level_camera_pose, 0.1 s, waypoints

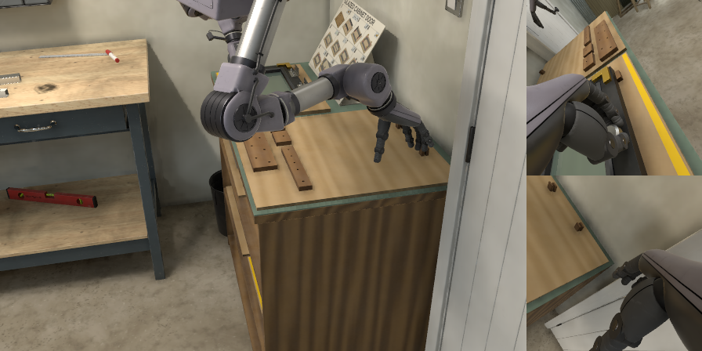R 286 670 1234, 4 99 -9, 84 2 54, 96, tips 15 -12 123, 26 105 124, 5 106 125, -16 106 122, -40 102 103. L -122 785 2010, 2 100 2, -31 -1 95, 13, tips 19 -34 123, 21 -58 123, 5 -65 125, -12 -41 57, -27 -39 53. Base. Camera 843, -2 51 86, 100 4 0
R572668559504599491584502554096t500500500i500500500m500500500r500500500l500500500 L470696752502600502469499595013t500500500i500500500m500500500r500500500l500500500 B500500500

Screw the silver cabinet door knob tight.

R572667559504600492584501555096 L471696753501600501526499597000t495483494i500504500m500515494r500499499l500500499
